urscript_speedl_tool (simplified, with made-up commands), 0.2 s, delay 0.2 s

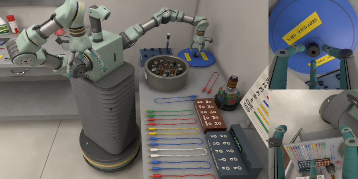R -228 474 760, 0 100 0, 63 0 78, 142, tips 0 -82 147, 71 41 147, -71 41 147. L 481 801 1463, 0 100 0, -4 0 -100, 52, tips 0 34 147, 29 -17 146, -29 -17 146. Base. Camera 1707, -2 63 78, 100 2 0

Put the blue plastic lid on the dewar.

right: speedl(in_tool([0.000, 0.000, 0.000, 0.00, 0.00, 0.00]), a=5)
right: rq_move(0)
right: set_thumb([0.000, 0.000, 0.000])
right: set_index([0.000, 0.000, 0.000])
right: set_middle([0.000, 0.000, 0.000])
left: speedl(in_tool([-0.002, -0.004, 0.032, 0.00, 0.00, 0.00]), a=5)
left: rq_move(162)
left: set_thumb([0.000, 0.000, 0.000])
left: set_index([0.000, 0.000, 0.000])
left: set_middle([0.000, 0.000, 0.000])
set_base([0.000, 0.000, 0.00])
